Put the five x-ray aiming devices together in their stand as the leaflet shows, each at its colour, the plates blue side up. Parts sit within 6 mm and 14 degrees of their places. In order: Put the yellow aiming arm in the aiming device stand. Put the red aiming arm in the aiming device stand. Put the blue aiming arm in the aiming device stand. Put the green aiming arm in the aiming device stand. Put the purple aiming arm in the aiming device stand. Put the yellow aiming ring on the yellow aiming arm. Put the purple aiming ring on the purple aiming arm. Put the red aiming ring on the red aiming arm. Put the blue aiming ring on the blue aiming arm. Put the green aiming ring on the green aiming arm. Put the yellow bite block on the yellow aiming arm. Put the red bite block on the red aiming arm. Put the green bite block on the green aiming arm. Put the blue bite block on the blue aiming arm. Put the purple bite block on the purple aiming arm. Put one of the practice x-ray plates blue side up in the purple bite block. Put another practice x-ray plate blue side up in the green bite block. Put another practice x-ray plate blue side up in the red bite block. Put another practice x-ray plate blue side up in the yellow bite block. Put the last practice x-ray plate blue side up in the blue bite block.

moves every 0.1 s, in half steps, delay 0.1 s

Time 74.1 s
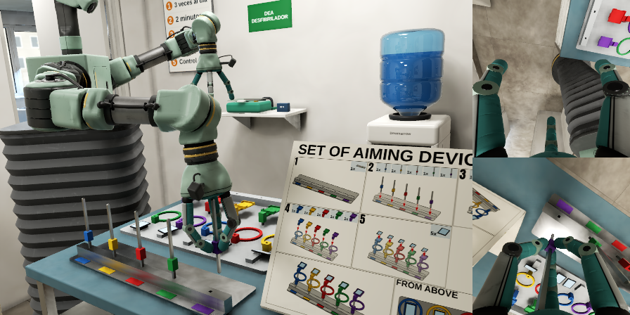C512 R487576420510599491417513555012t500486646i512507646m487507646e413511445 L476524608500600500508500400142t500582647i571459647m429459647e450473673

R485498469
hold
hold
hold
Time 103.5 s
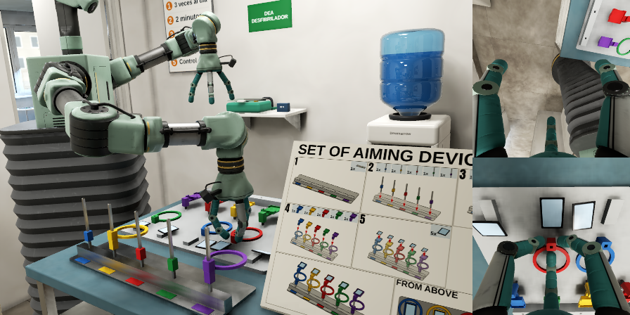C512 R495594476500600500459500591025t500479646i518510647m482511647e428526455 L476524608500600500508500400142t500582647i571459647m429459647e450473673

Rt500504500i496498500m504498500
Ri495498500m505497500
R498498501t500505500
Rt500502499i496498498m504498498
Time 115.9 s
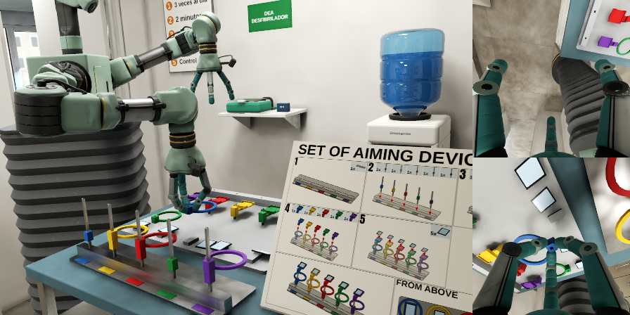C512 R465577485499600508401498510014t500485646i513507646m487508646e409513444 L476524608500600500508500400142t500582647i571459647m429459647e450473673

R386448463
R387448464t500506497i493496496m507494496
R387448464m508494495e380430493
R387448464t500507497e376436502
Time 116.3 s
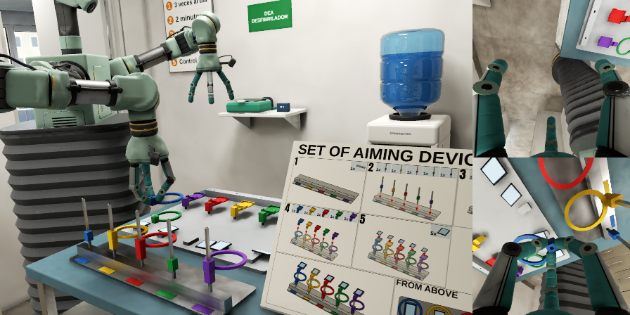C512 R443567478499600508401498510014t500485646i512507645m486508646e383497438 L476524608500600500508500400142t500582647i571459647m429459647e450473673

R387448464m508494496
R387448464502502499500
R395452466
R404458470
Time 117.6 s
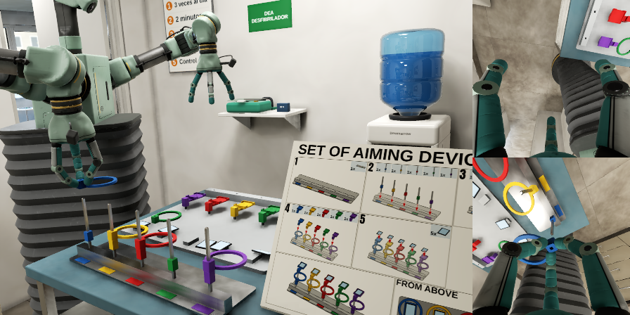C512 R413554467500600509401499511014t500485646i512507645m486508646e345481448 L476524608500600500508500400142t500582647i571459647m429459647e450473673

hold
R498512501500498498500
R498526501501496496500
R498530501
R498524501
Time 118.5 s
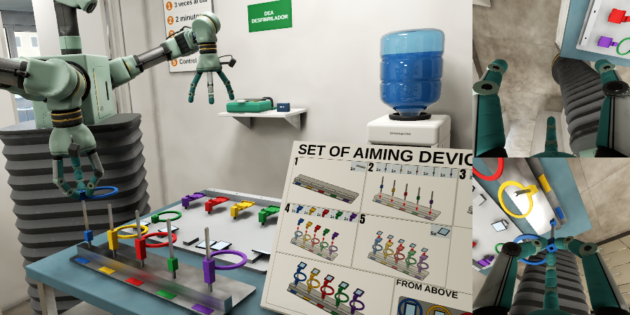C512 R413561467501600510400500510014t500485646i512507645m486508646e346482447 L476524608500600500508500400142t500582647i571459647m429459647e450473673

hold
R497498503
hold
R497500503
R500516502
R500536502498500500500i494496497m509494495
R500556502498500501500
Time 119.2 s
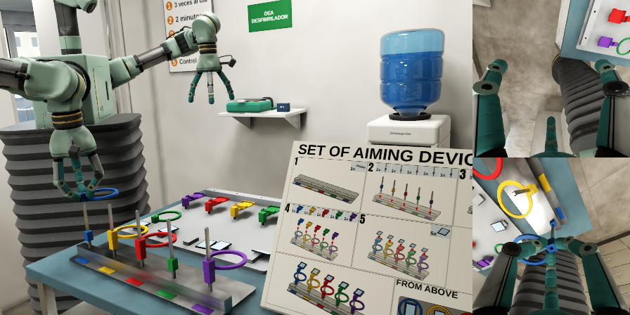C512 R413562467501600510400500510014t500485646i512507645m486508646e346483447 L476524608500600500508500400142t500582647i571459647m429459647e450473673

R497566503
R499562504498500501500
R499552504t500508496i493495497m510494495e524524487
R499538504
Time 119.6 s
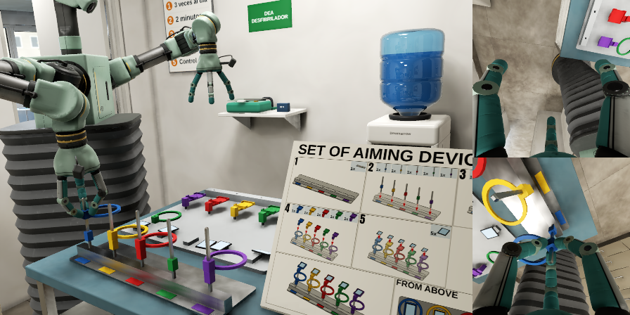C512 R413574467500600508400499509014t500485646i513507645m486508646e352487444 L476524608500600500508500400142t500582647i571459647m429459647e450473673

R498526501
R498514501i492495496m509493495
R498508501t500506497i494496497m507495496
Rt500502499i498499499m502498499
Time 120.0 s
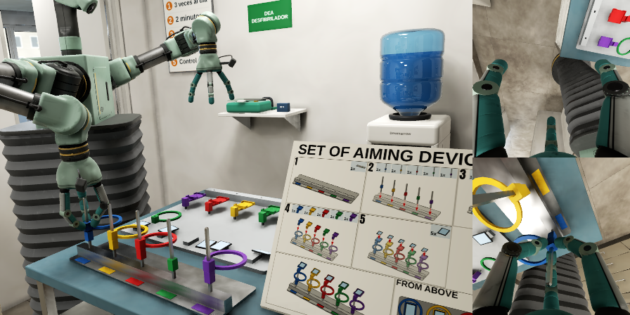C512 R413579467500600508400499510014t500485646i513507646m487508646e353488443 L476524608500600500508500400142t500582647i571459647m429459647e450473673

R498498501t500499500i501500500m499500500
Rt500498500i502501500m498501500
Rt500497500i503502500m497502500
Rt500496500i504502500m497502500
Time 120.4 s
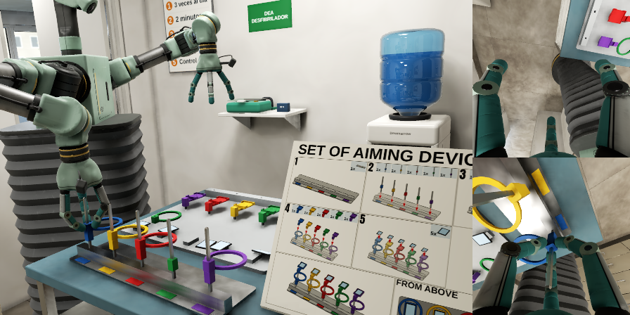C512 R413579467500600508400499509017t500483646i514507646m485509646e353489443 L476524608500600500508500400142t500582647i571459647m429459647e450473673

Rt500496500i505503500m496502500
Rt500497500
Ri502502501
Rt500498501
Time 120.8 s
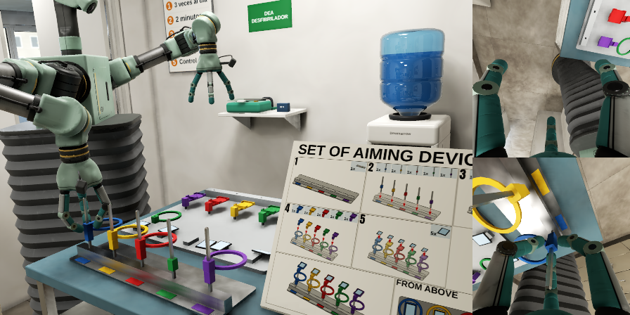C512 R413579467500600508400499509027t500479646i519510646m481511646e353489443 L476524608500600500508500400142t500582647i571459647m429459647e450473673

hold
Rt500499500
hold
hold
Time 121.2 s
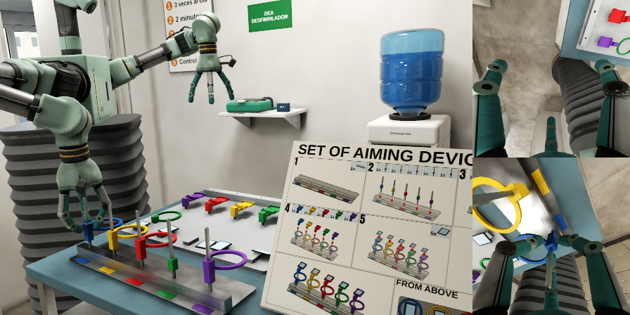C512 R413579467500600508400499509029t500477647i520511647m481511646e353489443 L476524608500600500508500400142t500582647i571459647m429459647e450473673

R498476501t500501500i498499499
R498452501i499500500
R497416503
R500392506i501500500e474474514
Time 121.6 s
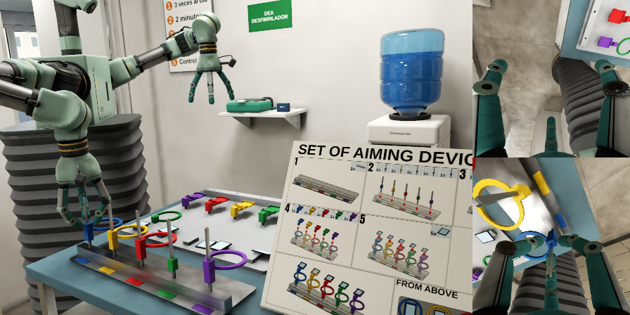C512 R413575467500600508400499510028t500478646i519511646m481511646e352487444 L476524608500600500508500400142t500582647i571459647m429459647e450473673

R516390520498500501500
R534412537497500503500
R558464556496500507500
R576514568498500510500
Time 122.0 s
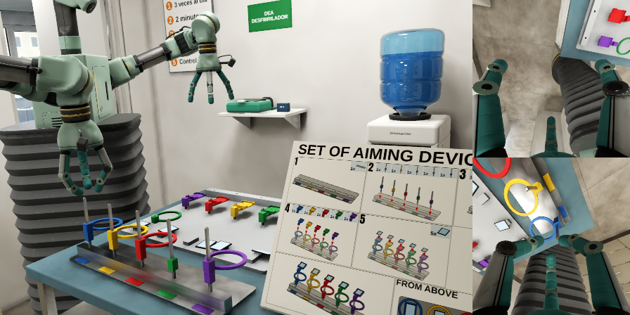C512 R417558471499600506400499510028t500478646i519511646m481511646e350483445 L475524608500600500508500400142t500582647i571459647m429459647e450473673

R581550582496500509500
R576562591496502507500
R564564598496502507500
R556562605497500505500
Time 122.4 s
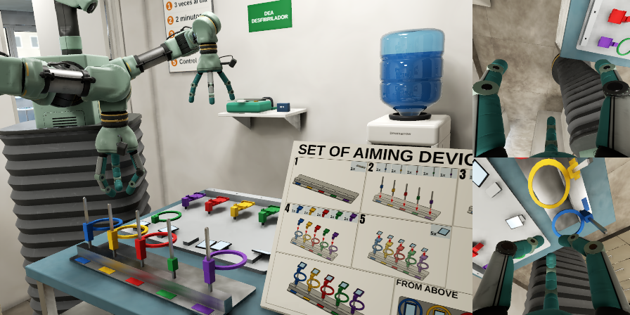C512 R431566484494600504401493510028t500478646i520511646m481511646e376493439 L476524608500600500508500400142t500582647i571459647m429459647e450473673

R545562608497500505500
R536560610495500505500
R519556604495500505500
R505550594497500505500e608578554
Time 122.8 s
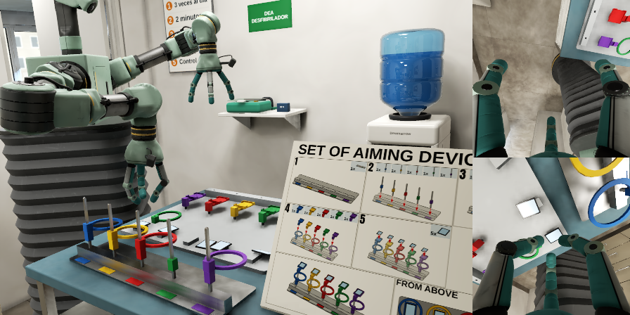C512 R439577503490599502401489511028t500478646i520511646m481511646e404511442 L476524608500600500508500400142t500582647i571459647m429459647e450473673

R498540574497500503500e580556545
R499528553
R500516531500500502500
hold
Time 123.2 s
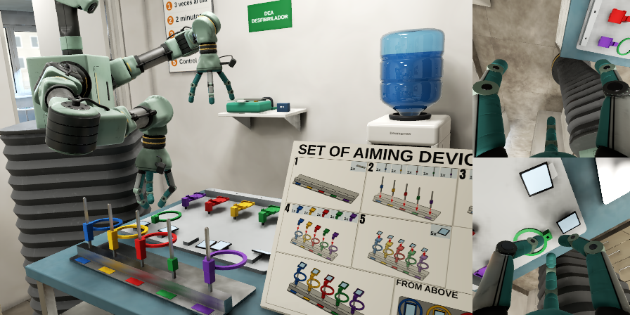C512 R439584515487599500401487511028t500478646i520511646m481511646e419523450 L476524608500600500508500400142t500582647i571459647m429459647e450473673

hold
hold
hold
hold
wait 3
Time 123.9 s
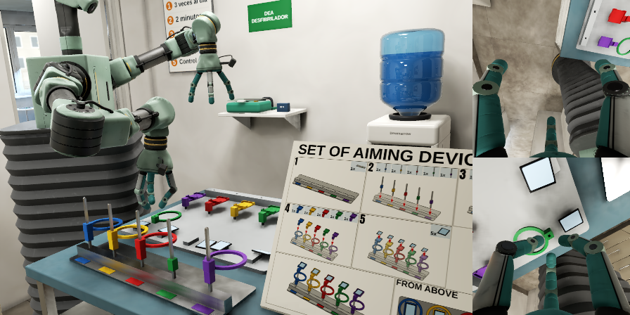C512 R439585516486599500402486511028t500478646i520511646m481511646e421524451 L476524608500600500508500400142t500582647i571459647m429459647e450473673

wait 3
R500518500t500502499i498499499m502499499
R500536498498498500500t500505498i493497497m506497497
R500548498t500501500i498500500m501500500
R500542500t500502499i496498499m503498499
R498526501500500498500t500505498i494496497m506496497
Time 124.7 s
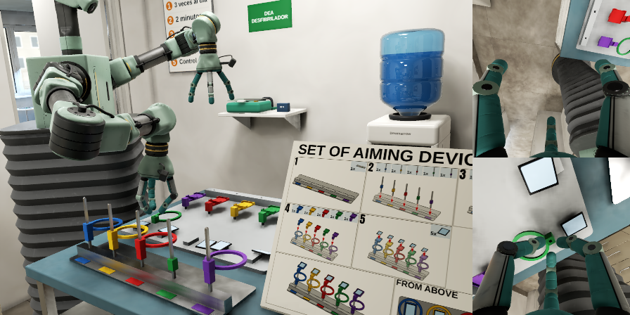C512 R440590515486599500401486510021t500481645i515509645m484509645e421527451 L476524608500600500508500400142t500582647i571459647m429459647e450473673

Rt500499501i501500501m499500501
Rt500497502i505502502m496502503
Ri503502502m496502502
Rt500503499i496498499m504498499
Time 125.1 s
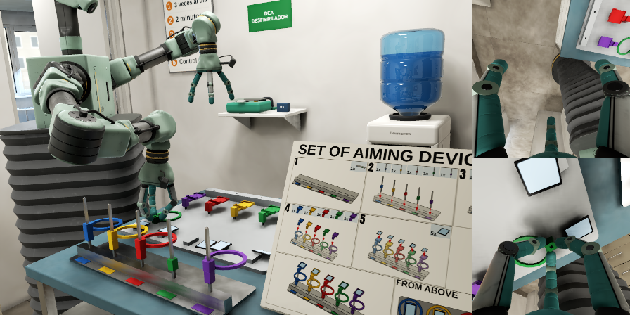C512 R440593515487599500401487510022t500480646i516509646m483510646e420528451 L476524608500600500508500400142t500582647i571459647m429459647e450473673

Rt500507497i491495496m509495496
Rt500508497i490494496m510494496
R498498501m508496496
Rt500504499i495497498m505497498
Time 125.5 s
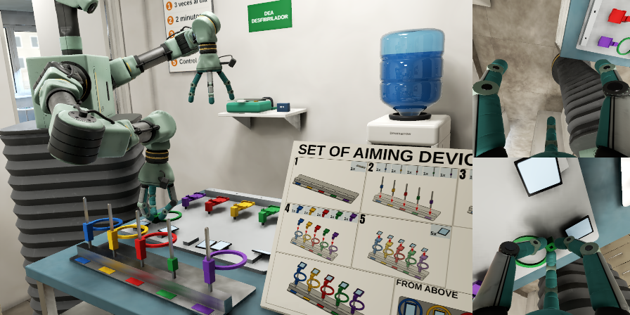C512 R440594515487599500401487510014t500484645i512507645m487508645e420528451 L476524608500600500508500400142t500582647i571459647m429459647e450473673

Rt500503499i496498498m504498498
hold
hold
R498478501
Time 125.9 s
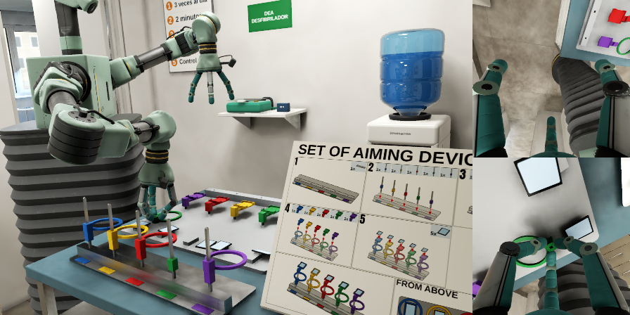C512 R440594515487599500401487510015t500484645i512507645m486508645e420528451 L476524608500600500508500400142t500582647i571459647m429459647e450473673

R499456498
R505428481
R513416458
R520424427
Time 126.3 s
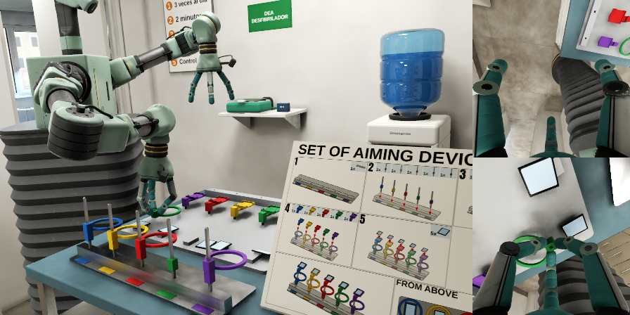C512 R440586513487599500401487510015t500484645i512507645m486508645e418522449 L476524608500600500508500400142t500582647i571459647m429459647e450473673

R528440404
R532454388
R533458385
R533460385498502500500
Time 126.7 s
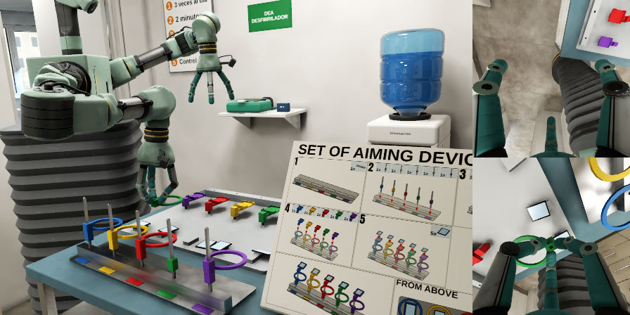C512 R445577499487599500401487510015t500484645i512507645m486508645e409514444 L476524608500600500508500400142t500582647i571459647m429459647e450473673

R533460385
R533458385
R533458385
R533458385499500498500
